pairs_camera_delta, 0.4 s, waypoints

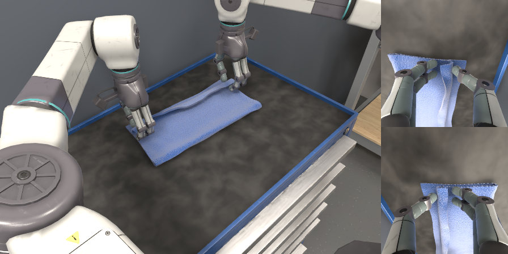R 107 -127 870, 5 72 70, 59 54 -60, 28, tips 0 -23 146, 12 22 147, -12 22 147. L -125 0 760, 4 72 69, -59 -54 60, 28, tips 0 23 146, 12 -22 147, -12 -22 146. Camera 554, -5 -72 -70

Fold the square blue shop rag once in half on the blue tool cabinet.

R: position x=-13 y=-15 z=+13 rotation rx=+4.6 ry=-2.7 rz=+2.5 grip=+4 thumb thumb_x=+0 thumb_y=-1 thumb_z=+0 index index_x=+0 index_y=+3 index_z=+0 middle middle_x=+0 middle_y=+3 middle_z=+0 | L: position x=-13 y=-14 z=+12 rotation rx=+4.7 ry=-2.1 rz=+2.4 grip=+5 thumb thumb_x=+0 thumb_y=+2 thumb_z=+0 index index_x=+0 index_y=-3 index_z=+0 middle middle_x=+0 middle_y=-3 middle_z=+0
